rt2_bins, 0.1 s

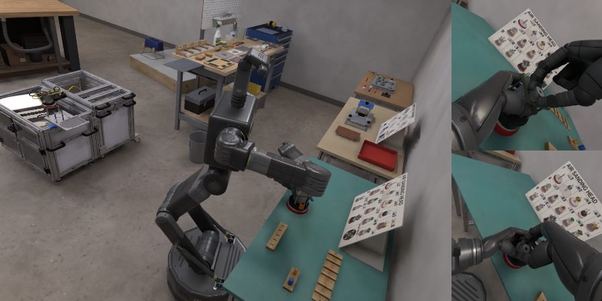R 354 44 945, 0 0 -100, 97 24 0, 13, tips 15 32 124, 24 60 125, 6 61 125, -10 41 58, -21 40 52. L 388 16 896, 33 -94 -9, -94 -33 1, 51, tips 15 -18 128, 27 -87 127, 3 -81 131, -13 -118 118, -30 -109 99. Base. Camera 105 -1127 1840, -9 82 -56, 97 21 14

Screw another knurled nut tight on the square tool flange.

0 128 128 128 128 128 88 255 128 127 129 128 129 129 128 130 129 128 128 128 128 128 128 128 128 128 128 128 128 159 128 128 128 128 128 128 128 128 128 128 128 128 128 128 128 128 128 128
